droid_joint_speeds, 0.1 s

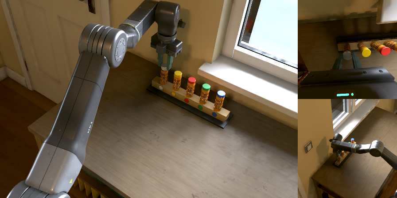R joints -15 65 29 0 85 15, 779 127 135, 0 0 -100, 1 -100 0, 29. Torso joints 455. Base. Camera -86 -402 940, 59 40 -70, 59 -81 3

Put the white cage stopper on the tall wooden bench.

[0.00, 0.00, -0.05, 0.00, 0.06, 0.00, 0.78, 0.000, 0.000, 0.000, 0.00]
